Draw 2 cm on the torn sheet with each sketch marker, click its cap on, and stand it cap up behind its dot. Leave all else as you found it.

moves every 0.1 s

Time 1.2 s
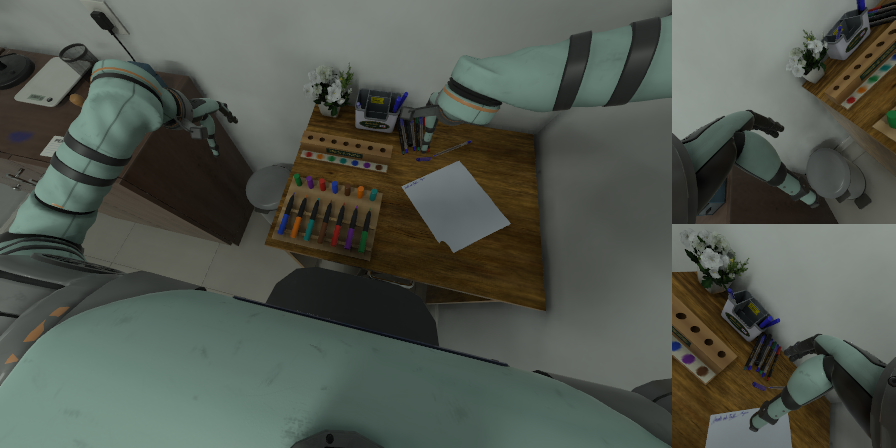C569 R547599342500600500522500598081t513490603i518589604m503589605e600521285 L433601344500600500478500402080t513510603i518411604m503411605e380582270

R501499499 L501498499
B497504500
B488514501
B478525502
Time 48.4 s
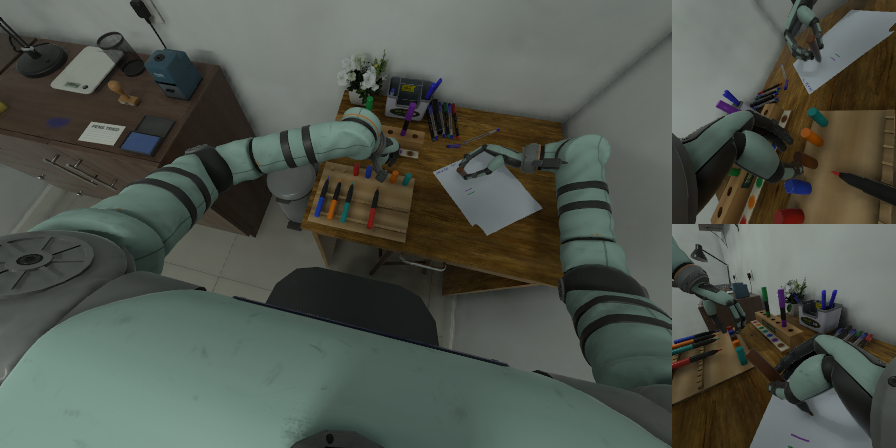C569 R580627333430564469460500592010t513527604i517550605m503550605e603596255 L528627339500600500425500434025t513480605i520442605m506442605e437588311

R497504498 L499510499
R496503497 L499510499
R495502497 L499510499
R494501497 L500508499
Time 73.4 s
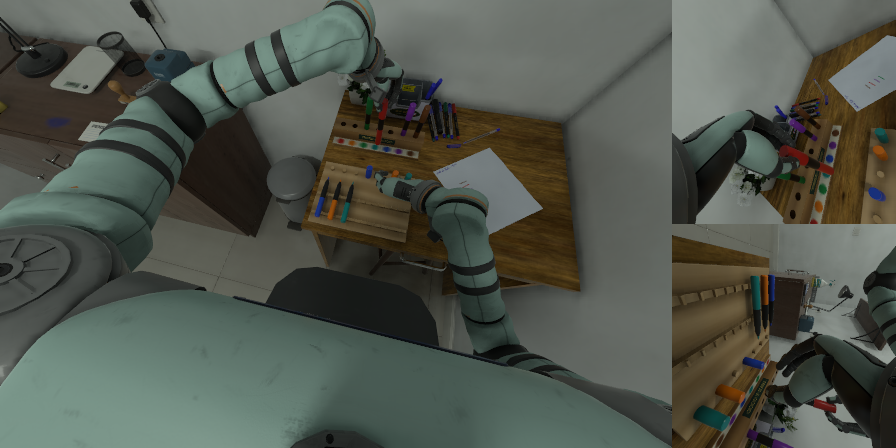C569 R529618323510570571402493521023t513522604i518558605m503557605e573619229 L521593357504600503424505435010t512472605i520449605m505449605e432565321

R464508492468497511500e508489548 L453502524501499499500
R464509492468497510500e509485547 L455502522502499498500
R467510493469497510500e502486541 L461502520503500496500
R470511494471498510500e499487534 L468504517504500494500
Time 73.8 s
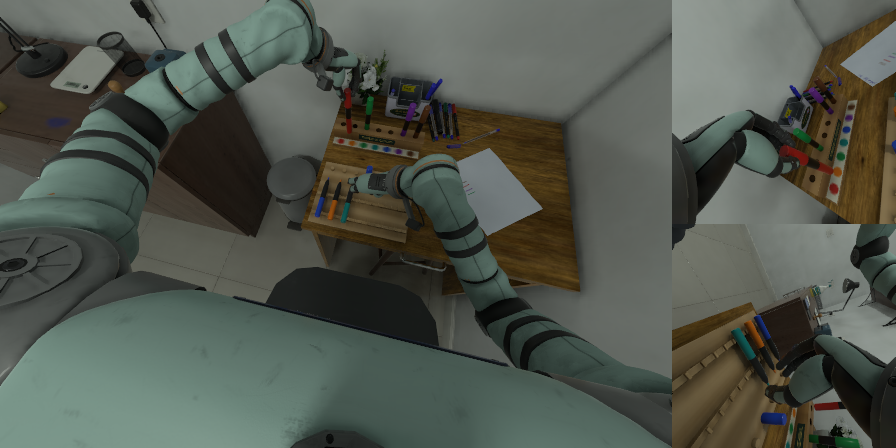C569 R513624318496595531403489521023t513521604i518558605m503557605e575614248 L502594367508600506425510435010t512472605i520449605m505449605e416566316

R476511495477498508500e502488527 L476506513506500491500
R483510496484499506500e500492517 L484507510508500489500
R490508497490500504500 L489508508508499490500
R496506498495500502500 L492507506507499491500
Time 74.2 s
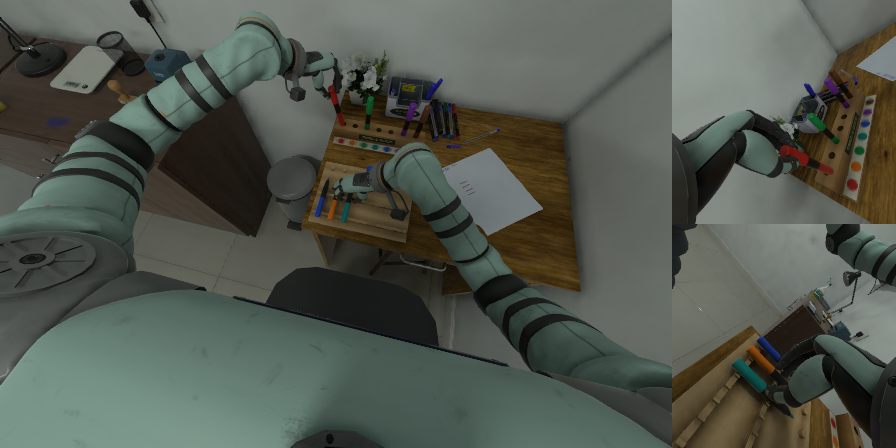C569 R504629316487599505404486523023t513521604i518558605m503557605e574611255 L494598373523596516428527436010t512472605i520449605m505449605e408573309

L495505503505500493500
R501500499 L497503502503500495500
hold
hold
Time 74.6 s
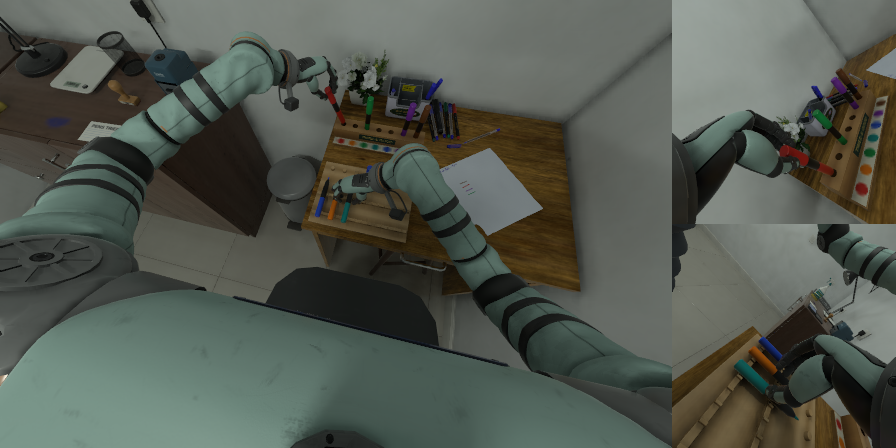C569 R504630316486599503404486524023t513521604i518558605m503557605e574611255 L492600375530593520430536438010t512472605i520449605m505449605e406576306

L501498498501500500500
hold
L501498499
R500499499t500503500i500499500m500498500
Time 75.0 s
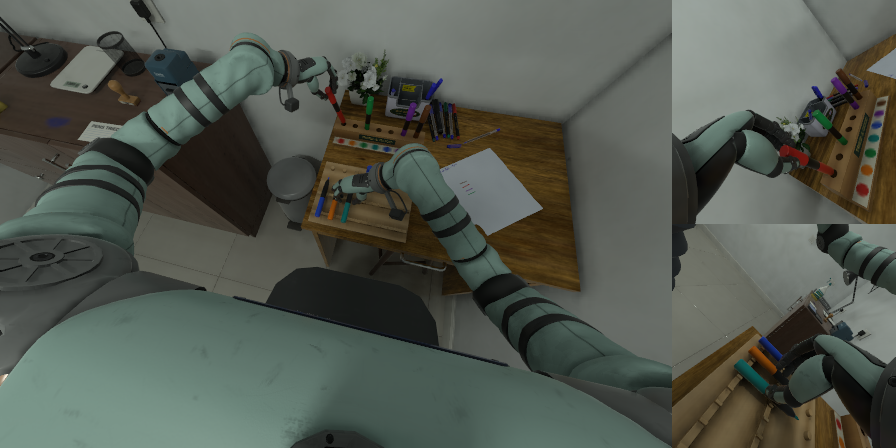C569 R504630316486599503404486524023t513521604i518558605m503557605e574611255 L493600375530593521430536438010t512472605i520449605m505449605e406577306

R500501499t500502500i500501500m500499500 L502500499500500501500
R500503499t500504499i500499500e505498502 L502502498
R501506499t500501500i500497500m500498500e507497503 L502503498501500501500
R501508499500499501500t500503500i500499500m500499500e505498500 L502503498
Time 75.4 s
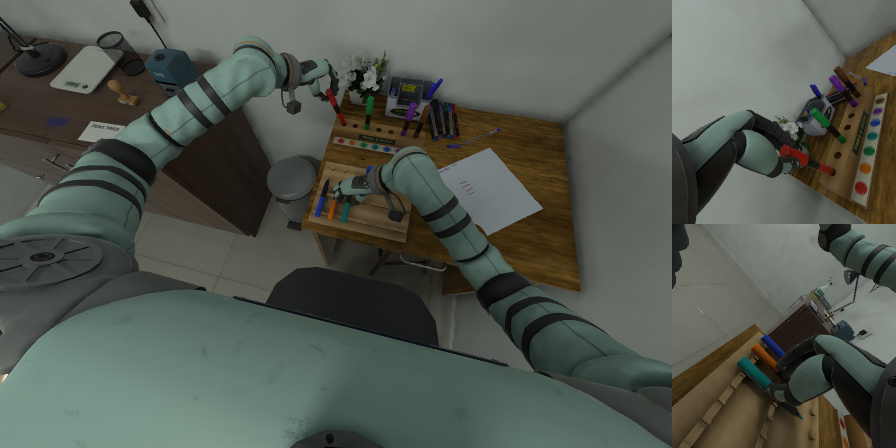C569 R504632316486599503404486524019t513524604i518557605m503556605e576610256 L493601375529593521430536438010t512472605i520449605m505449605e407577306

R501509499t500502500e502500498 L500502497
R501509499t500499500 L499501497500500501500
R501507500t500502500i500498500m500499500 L501499499498500504500
R501504500t499498500i500499500 L506497503495500506500
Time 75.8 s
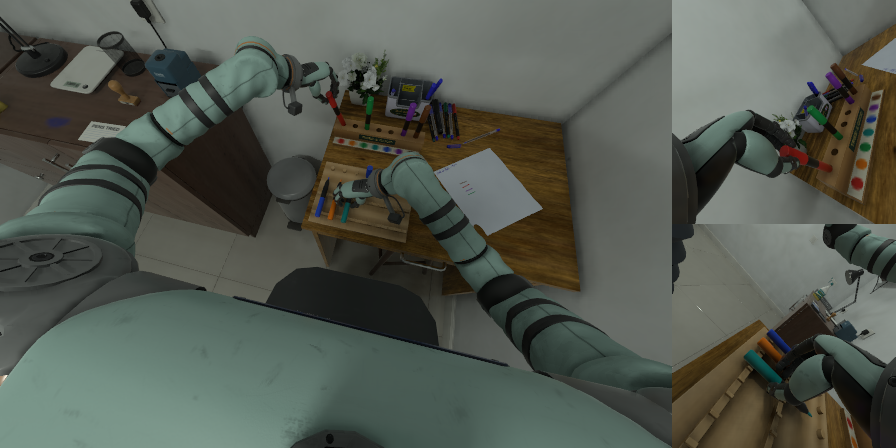C569 R504636316485599503404485523017t513525604i518556605m503555605e576611255 L493602375525595519429532438010t512472605i520449605m505449605e407577307

Rt500501500i500501500 L511496507493500509500
Rt500502499i499500500 L514496509492500511500
R500499499t500499500i500499500 L514497509492500511500
L514500508492500511500
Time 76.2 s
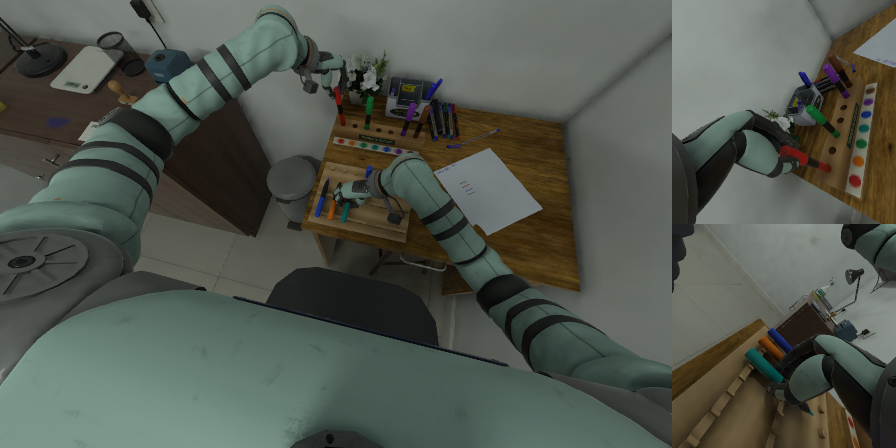C569 R504637316485599503404485523017t513525604i517555605m503554605e576611255 L498602378510599507425512435010t512472605i520449605m505449605e417571315

L512503507494500509500
L510505506496499507500
L506508503498499504500
L503509501499500501500
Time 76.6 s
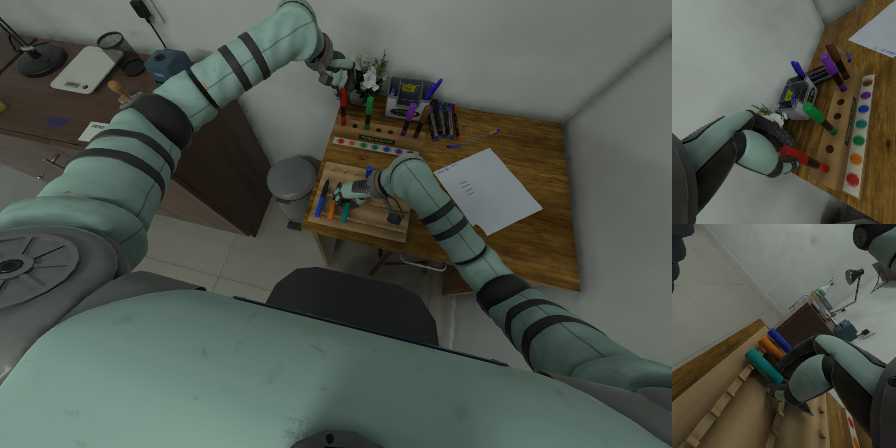C569 R504637316485599503404485523018t513524604i518555605m503554605e575611254 L501606381501600501425502434010t512472605i520449605m505449605e426568319

L501508499
L500505499
L500502499
hold
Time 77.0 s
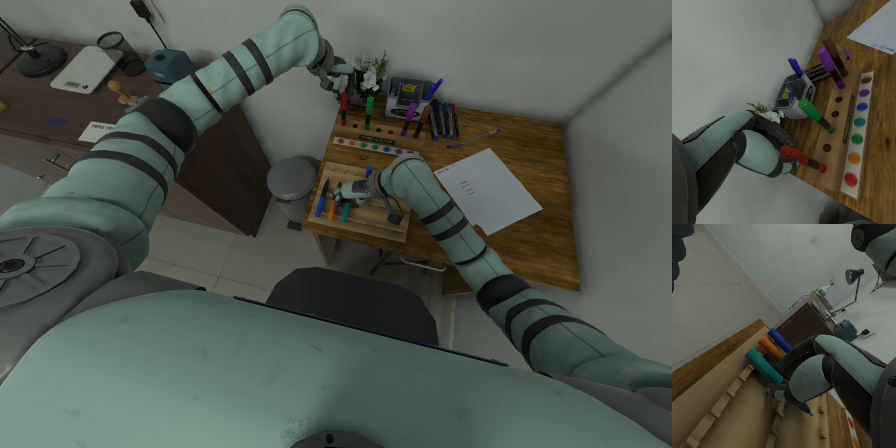C569 R504637316485599503404485523018t513524604i518555605m503554605e576611254 L502609381502600501425502434010t512472605i520449605m505449605e427569319

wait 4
L501498499
hold
L501498498
hold
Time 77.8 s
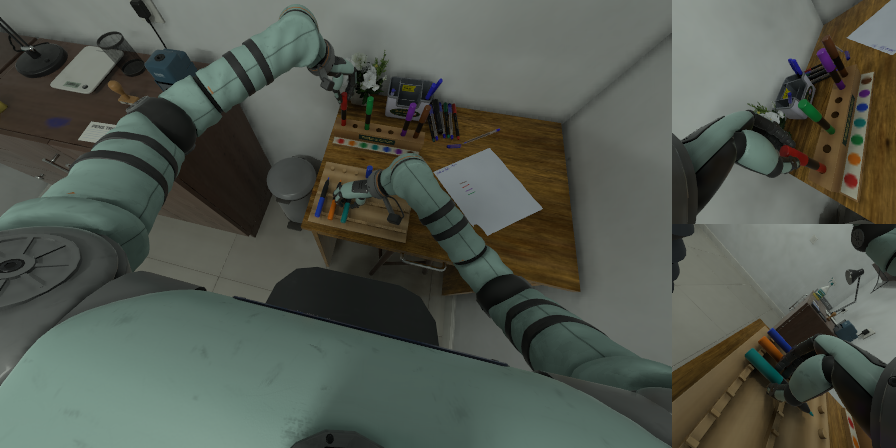C569 R504637316485599503404485523018t513524604i518555605m503554605e576611254 L502609381502600501425502434010t512472605i520449605m505449605e427569319

hold
Rt500502500i500499500m500498500 L500499499t501496499i499501500m500501500
Rt500504500i500497500m500496500 Lt500499500i500501500
Rm500496500 L500499499t500501500i500499500m500499500
Rt500499500i500497500m500496500 L500500499t500502500m500499500
Ri500497500m500499500 Lt500502500i500498500m500498500
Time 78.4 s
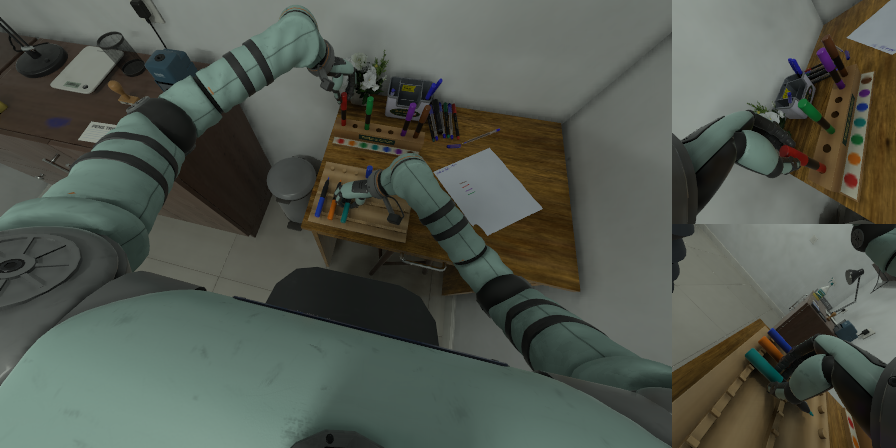C569 R504637316485599503404485523013t513526604i518552605m503551605e576611255 L502609381502600501425502434012t512473605i520448605m505448605e427570319

R500498499i500497500m500501500 L500500498t500503500i500497500m500497500
R501495499i500496500m500501500 Lt500506500i500494500m500494500
R501492499i500496500 L501498499m500495500
R500487499t500501500i500501500m500499500 L501494499m500497500
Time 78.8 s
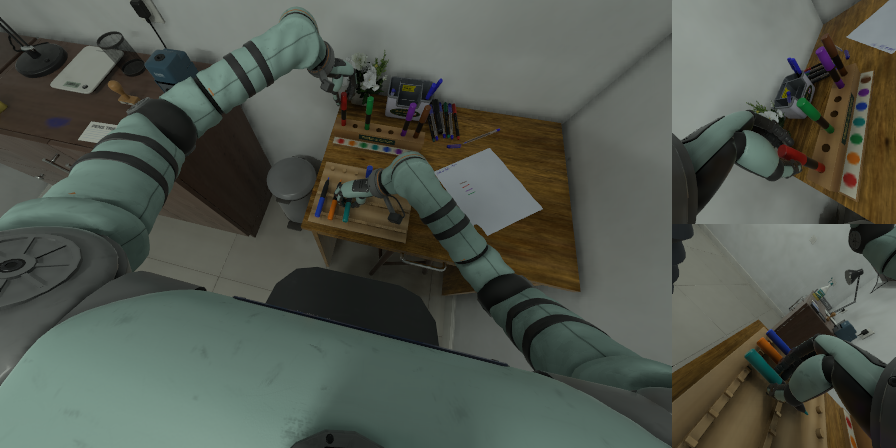C569 R504636316485599503404485523014t513524604i518549605m503551605e576610255 L502609381502600501425502434020t512477605i520444605m505444605e427570319

R501482499500501501500t501506499i500499499m500498499 L500490499
R506479501498503502500t501511497i500496498m500497499 L500486498
R512477503496504503500t501512497i499493498m500496499 L500484496
R521480507493507504500i499493498m500497499 L499484490
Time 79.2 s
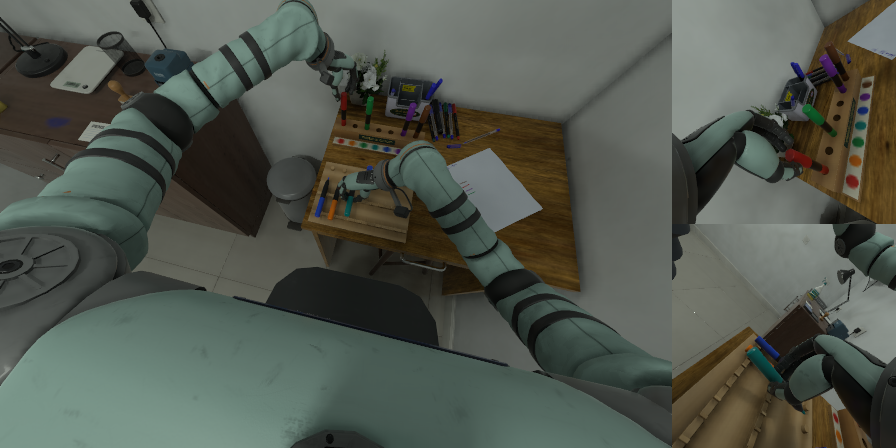C569 R507627317483599501405483527011t513527604i518550605m503550605e580608257 L502605380502600501425502434025t512480605i520442605m505442605e427567319

R529482511490511506500i499492497m500496498 L501485481
R537485515487514508500e518493501 L506492473
R543487517485515509500e519492500 L514500467
R546489519484516509500e520489501 L525508464
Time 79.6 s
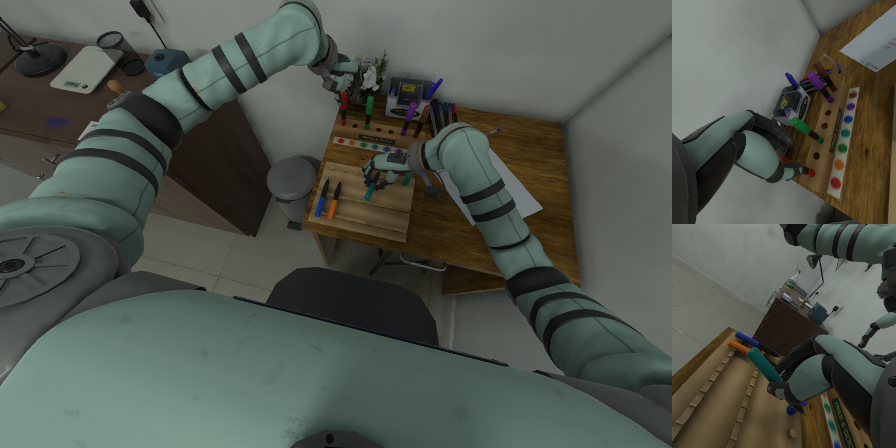C569 R522620323471595487415480549010t513526604i517549605m503549604e588604258 L505602370502600501425502434025t512480605i520442605m505442605e423567318

R547489520484516509500e520487502 L533514463499500501500
R548490520485516509500e519487503 L539518464
R548492518485515509500e517488503 L542519465
R547497514486514508500 L543518465
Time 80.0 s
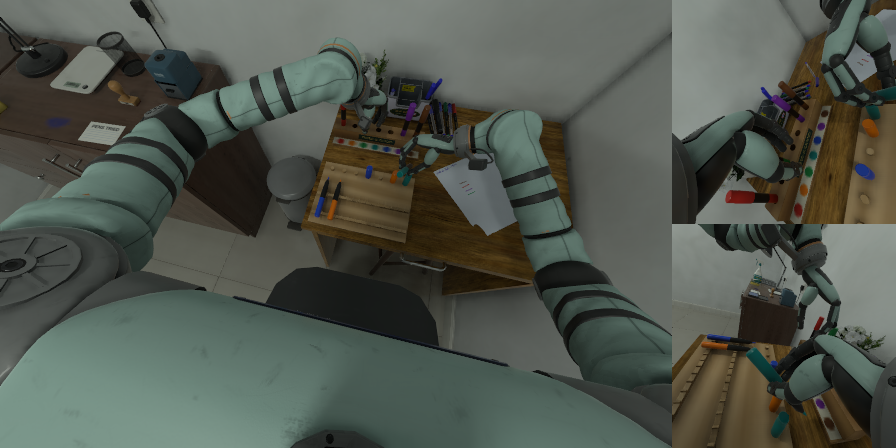C569 R542616332453584474432484572010t513526604i517549605m503549604e597599259 L521610354501600500425501434025t512480605i520442605m505442605e432573318

R546501510488513507500 L542518465
R545505506490512506500 L540519466500501500500
R544508503490511506500 L536519469500501501500
R543510501490510505500 L529517475
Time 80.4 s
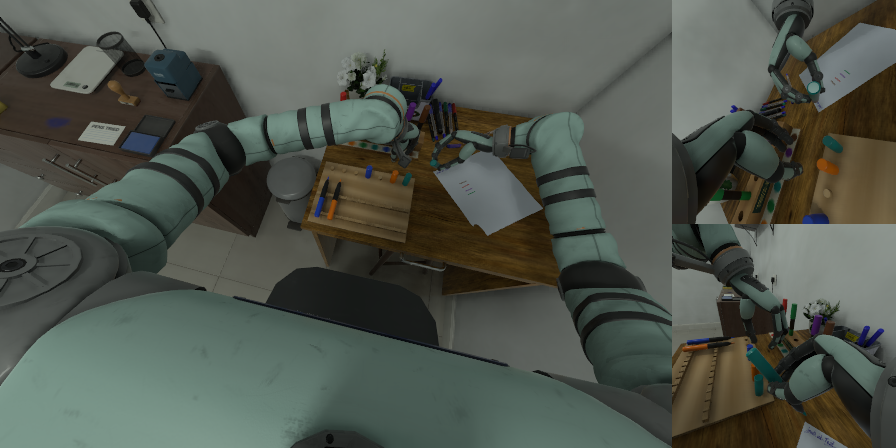C569 R562618335439573470448492585010t513526604i517549605m503549604e603595257 L539619340500600500424500434025t512480605i520442605m505442605e448580315

R540511501491509504500 L521515482
R533510501493507503500 L512511489
R524508500495505503500 L504507495
R514505500497503501500 L500503498
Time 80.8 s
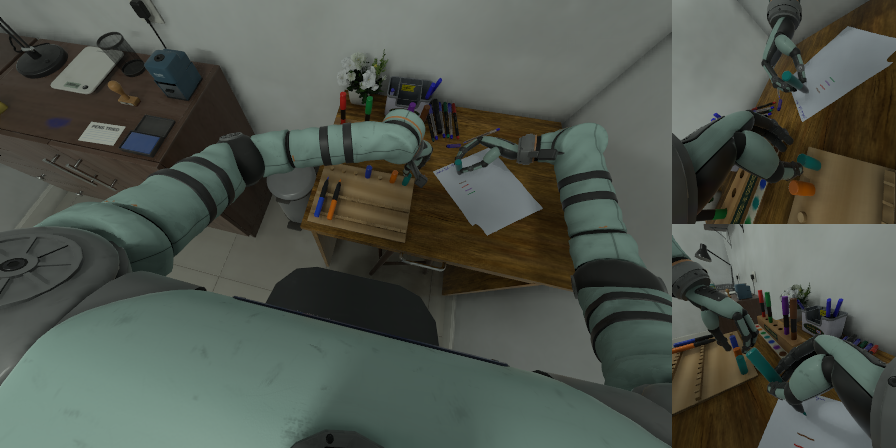C569 R577623336431565469458499591010t513526604i517549605m503549604e605593257 L545624335499600500424500435025t512480605i520442605m505442605e453583313

R506504499499502500500
hold
R499499499
hold
L499499499
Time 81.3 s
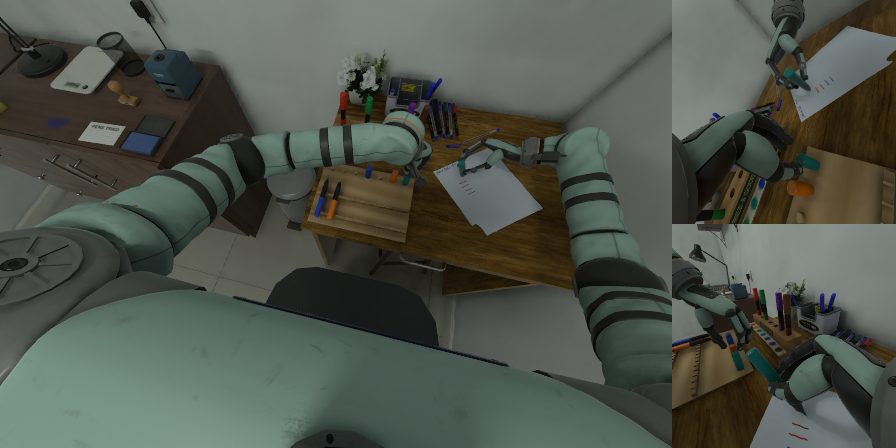C569 R579625336430565470460499592010t513526604i517549605m503549604e605592257 L546625335500600500424500435025t512480605i520442605m505442605e454584313

Rt500511497i500493498m501498500
hold
L498498499
R498498499
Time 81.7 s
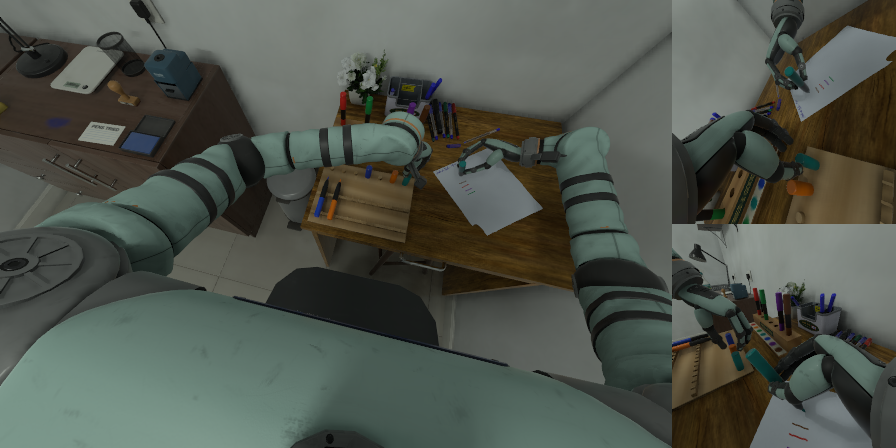C569 R579625336430565470460499592010t512527604i518549605m504550605e605592257 L546625335500600500424500435025t512480605i520442605m505442605e454584313

Rt501510497m500496498 L498499500
hold
hold
L499498499
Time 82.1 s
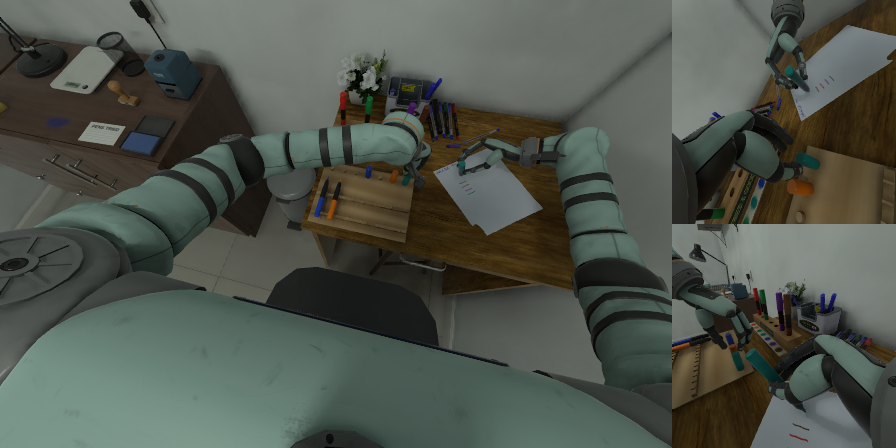C569 R579625336430565470460499592010t512527604i518549605m504550605e605593257 L545625335500600500424500435025t512480605i520442605m505442605e453584313

R502497498 L499499499
R507496498 L499501499
R507498498 L499505499
R501502498 L499508499
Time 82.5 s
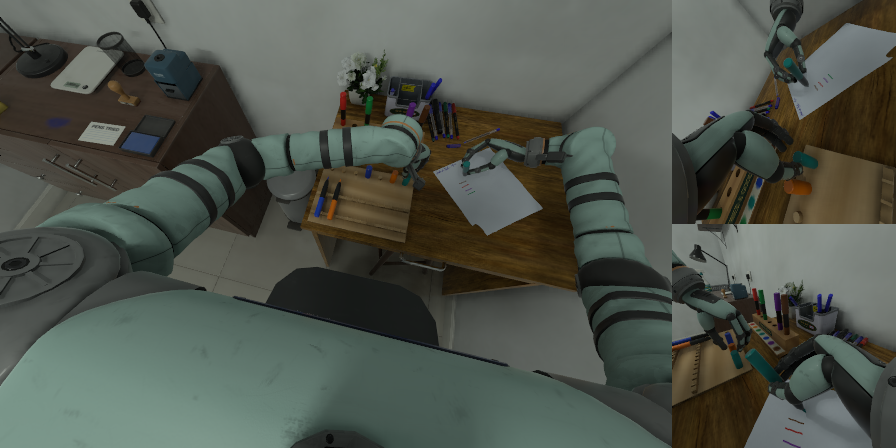C569 R582625336430565470460499592010t512527604i518549605m504550605e606592257 L545627335499600500424500435025t512480605i520442605m505442605e453584312

R497504498 L499510499
R495503498 L499511499
R494502497 L499510499
R493500496 L499506499
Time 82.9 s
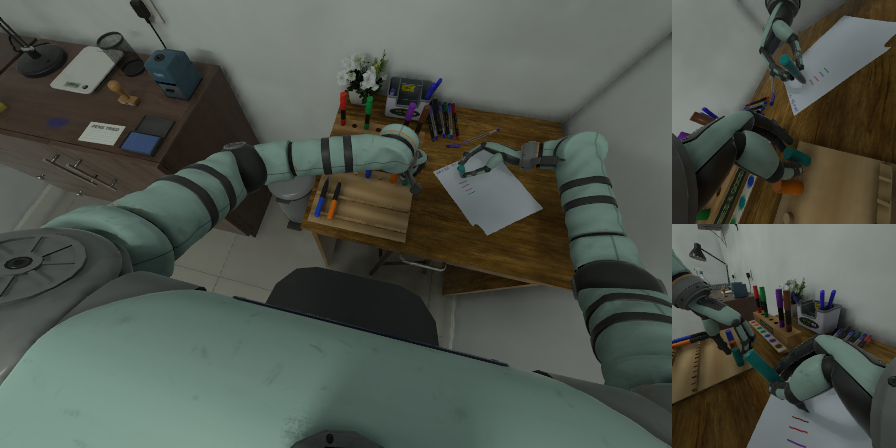C569 R580627335430565470460499592010t512527604i518549605m504550605e605593256 L545632335499600500424500435025t512480605i520442605m505442605e454587311

R492498496 L499502498
R492498496 L499500499
R491498496
R491498496t502510497
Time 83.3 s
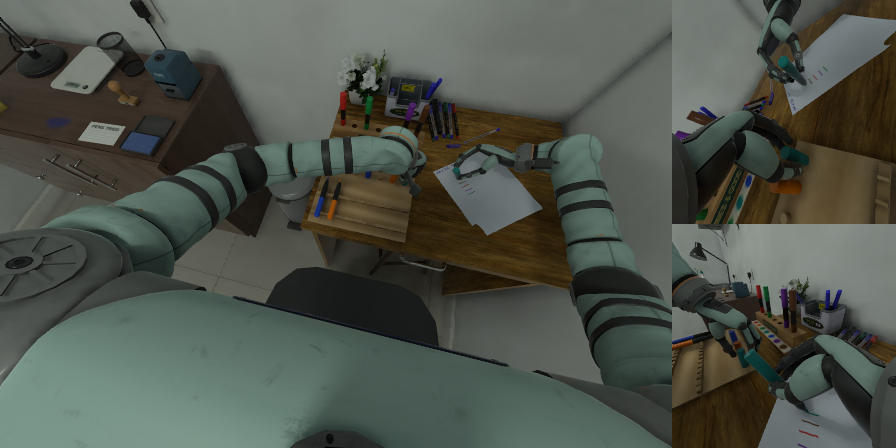C569 R577627334430565470460499592010t512527604i518549605m504550605e605595254 L545633335500600500424500435025t512480605i520442605m505442605e454587310

R493497496
R497494498
R499489499
R499485499
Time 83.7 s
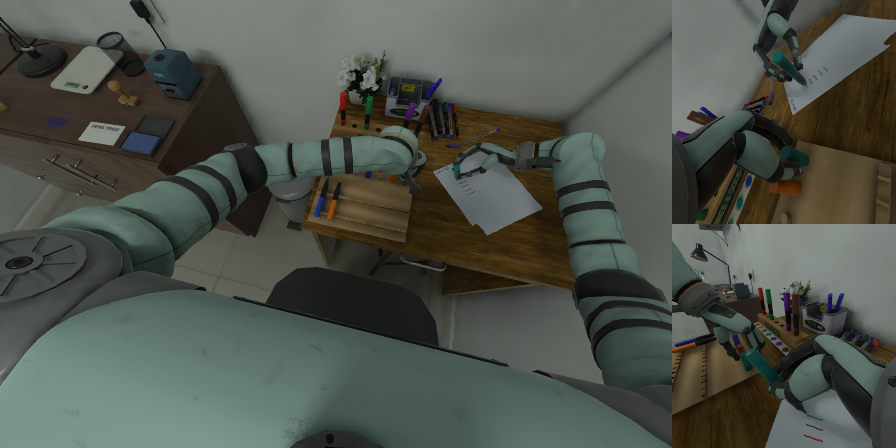C569 R575624333430565470460499592010t513527604i518549605m504550605e606595253 L545633335500600500424500435025t512480605i520442605m505442605e454587310

R498487499
hold
R499497499
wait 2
L499498498t501492500i500505500m500505500
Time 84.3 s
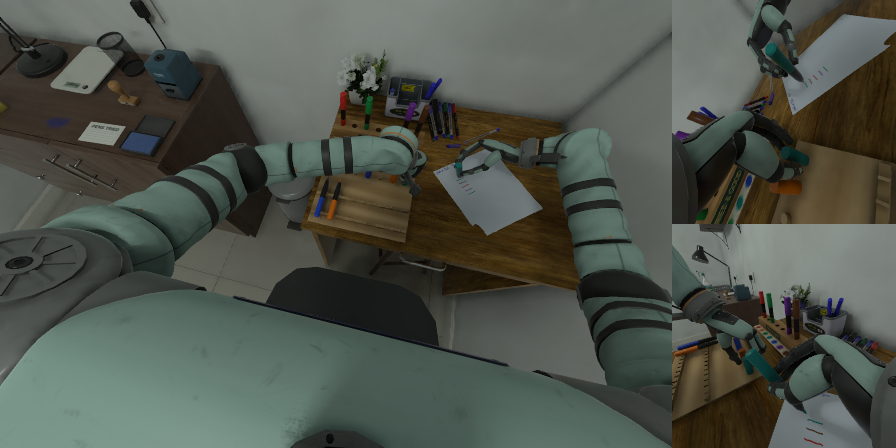C569 R575622333430565470460499592010t513527604i518549605m504550605e607594253 L545633335500600500424500435025t512480605i520442605m505442605e454587310

hold
Li500505500m500505500
Lt500493500i500505500m500506500
Lt500494500i500505500m500506500
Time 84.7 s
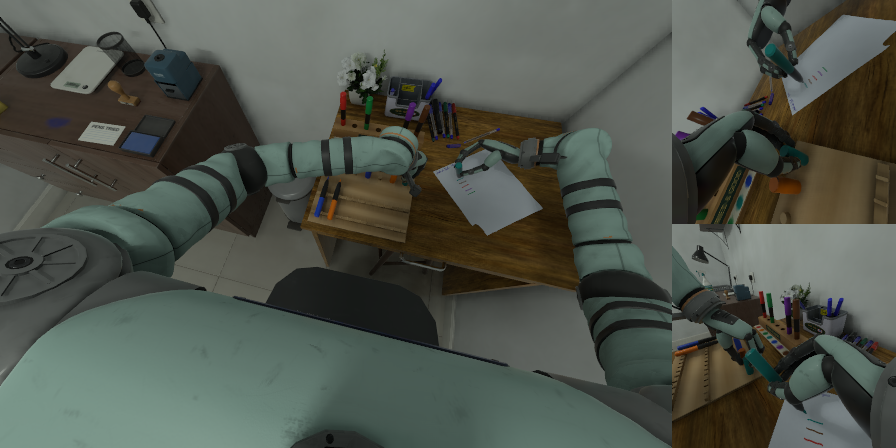C569 R575622333430565470460499592010t513527604i518549605m504550605e607594253 L545633334500600500424500435012t513472605i520447605m505447606e454587310

R499498499500500499500 Lt500499499i500505500m500501499
R498496499503500497500 L498496499t500495498i499502499m500502498
R496494500507499494500 L498493499t500489497i499502499m500504498
R493492500513498490500 L499489499t501486495i499503498m500506498
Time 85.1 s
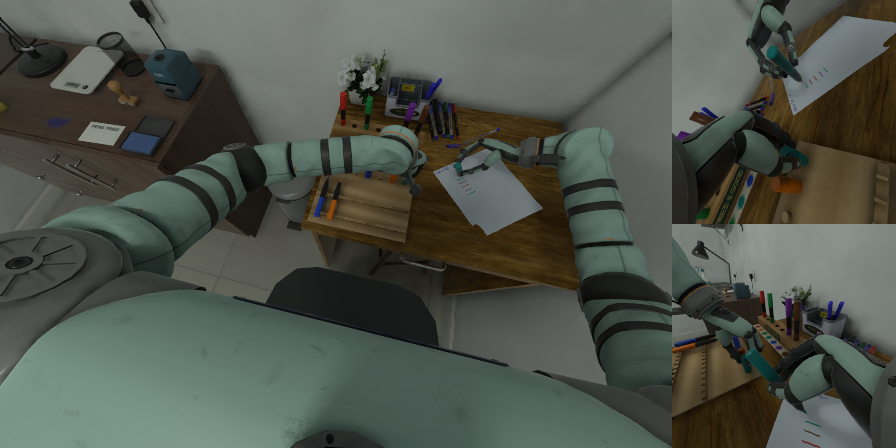C569 R575621333432568472460498591010t513527604i518549605m504550605e607594252 L545632334500600500424500435010t513472605i520449606m505448605e453587311

R491489499518498485500e498508488 L499484499t501489497m500505499
R489487498523497480500e496511485 L499476499m500505498
R487485498528496477500 L499467499i499505499m500506498
R486485498529496477500 L499457500
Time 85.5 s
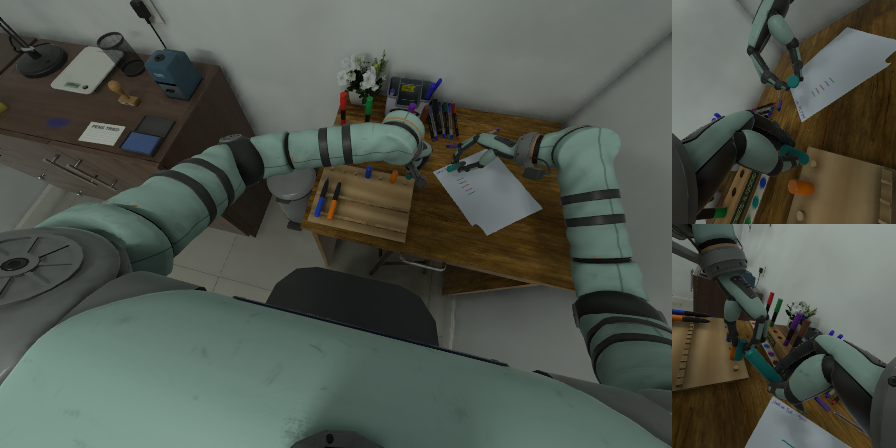C569 R572618333454588494453482586010t513527604i518549605m504550605e606599245 L545624334500600500424500435009t513470605i521448605m505448606e453583313

R485486498529496477500 L499450499
R486488499530496476500 L499444499i499505498m500506497
R486490499530497476500e479521482 L500440500t501488496i499506498
R486493498529497476500e475522480 L504442501t501487496m499507497
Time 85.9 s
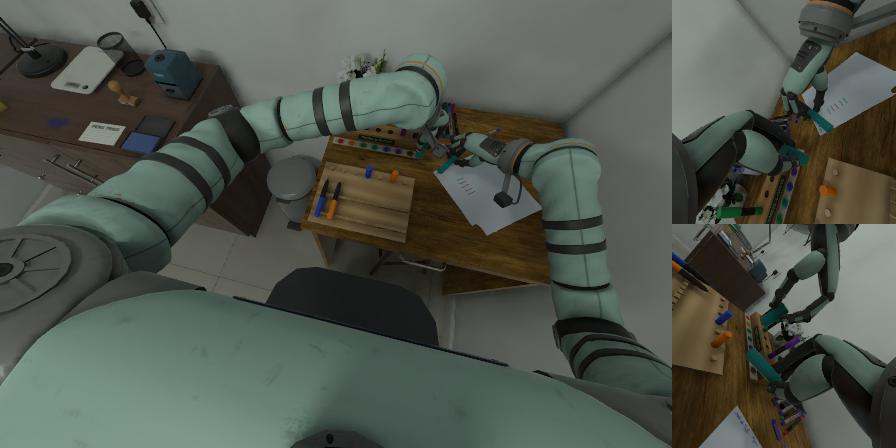C569 R567612335491591540436464568010t513527604i518549605m504550605e600606236 L545598334500600500424500435009t513471605i521449605m506449605e455572319

R487496498529496476500e475519478 L509448503
R487498499529496476500 L515460505
R487500499529497476500 L519472506
R488502499530497476500 L518483506
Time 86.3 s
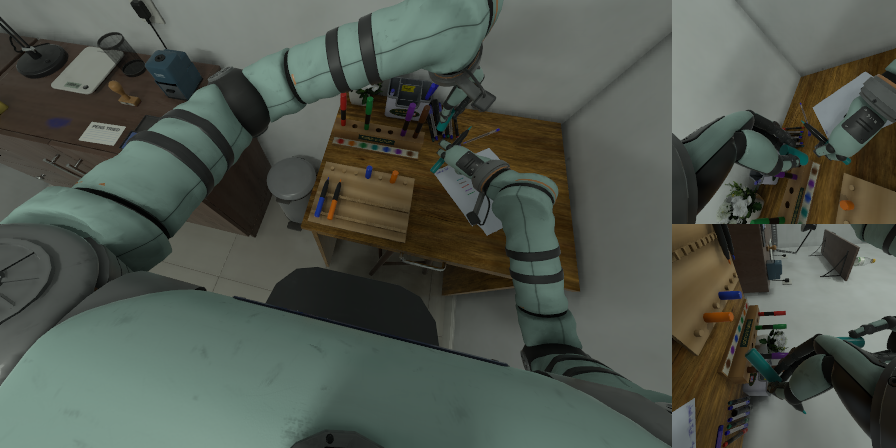C569 R562611336517563575420465548010t513527604i518549605m504550605e590614226 L552581337499600500424499435008t513470605i521449605m504449605e464560321

R488502500530496475500 L514492505500499499500
R489502500530496475500 L507497502
R489502500529497476500
R490502500526497479500
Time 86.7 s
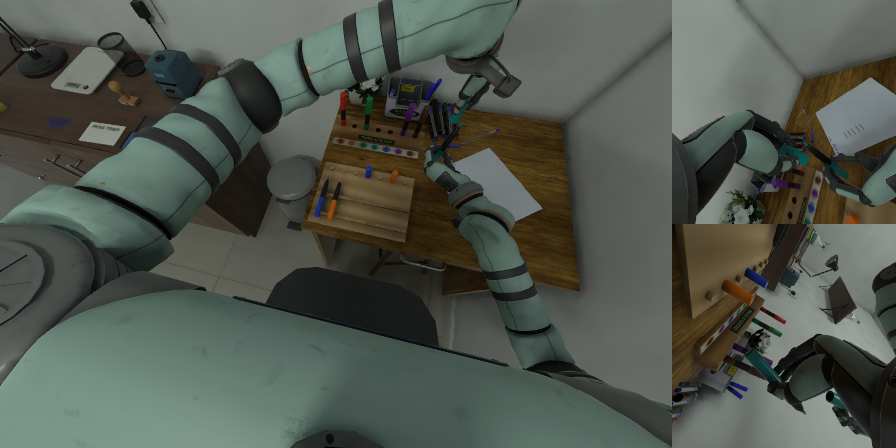C569 R558611337528515595407480530010t513527604i518549605m504549605e590614219 L556579338500600500425500434008t513470605i521449605m504449605e468558320

R492501501522497482500
R494500501516498487500
R496499500510498492500
R498499500505499496500
